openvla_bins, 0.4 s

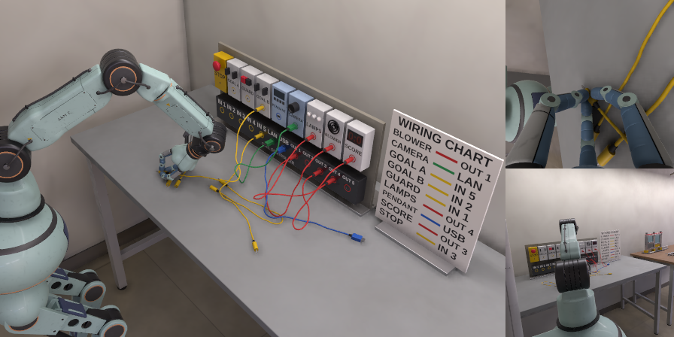R -293 7 1744, -70 41 59, 64 72 26, 7, tips 0 -10 144, 11 4 145, -13 1 145. Base. Camera 1044, -1 -81 -59

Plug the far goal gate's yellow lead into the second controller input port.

128 118 121 127 130 129 0 128 128 128 128 128 128 129 129 128 128 128 128
